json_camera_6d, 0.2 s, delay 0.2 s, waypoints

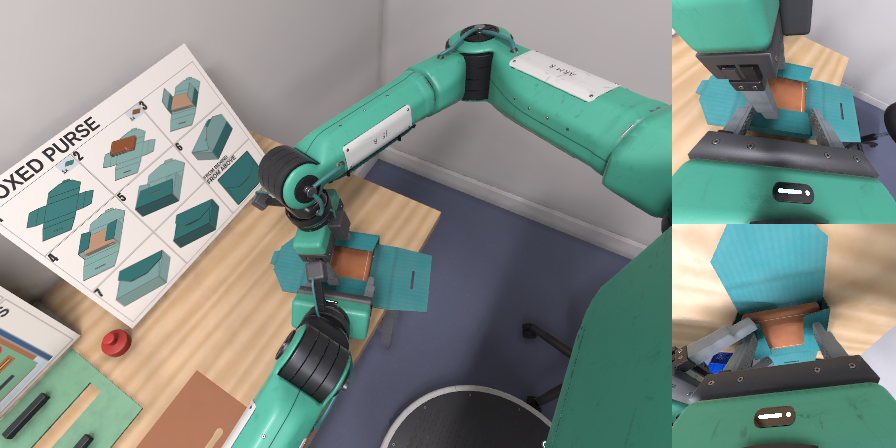R 4 57 690, 32 58 75, 20 -81 54, 83. L 13 97 665, 20 -34 92, 98 13 -16, 80. Base. Camera 645, -6 -56 -82
{"right": {"position": [0.004, 0.057, 0.690], "rotation": [-0.926, 0.018, 0.377, 0.205, -0.814, 0.543], "gripper": 0.083}, "left": {"position": [0.013, 0.097, 0.665], "rotation": [0.067, -0.929, -0.363, 0.977, 0.134, -0.163], "gripper": 0.080}, "base": [0.000, 0.000, 0.000]}

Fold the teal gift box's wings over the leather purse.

{"right": {"position": [0.004, 0.057, 0.690], "rotation": [-0.928, 0.022, 0.372, 0.202, -0.809, 0.551], "gripper": 0.074}, "left": {"position": [0.013, 0.098, 0.666], "rotation": [0.066, -0.931, -0.360, 0.979, 0.130, -0.154], "gripper": 0.078}, "base": [0.000, 0.000, 0.000]}
